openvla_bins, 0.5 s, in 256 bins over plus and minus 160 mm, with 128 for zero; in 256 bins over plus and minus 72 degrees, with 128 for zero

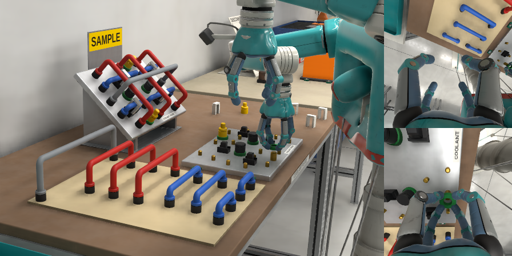R 210 41 1428, -3 96 28, 36 27 -89, 25, tips 0 -20 123, 19 0 122, 0 18 122, -19 0 123. L 110 -60 1041, -3 96 28, -71 -22 67, 70, tips 0 42 123, 41 0 123, 0 -42 123, -41 0 123. Base. Camera 477, 3 -96 -27

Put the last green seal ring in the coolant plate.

127 134 128 128 128 128 20 128 128 128 128 128 128 128 128 128 128 128 128 128 128 128 128 128 128 141 128 128 128 128 128 128 128 128 128 128 128 128 128 128 128
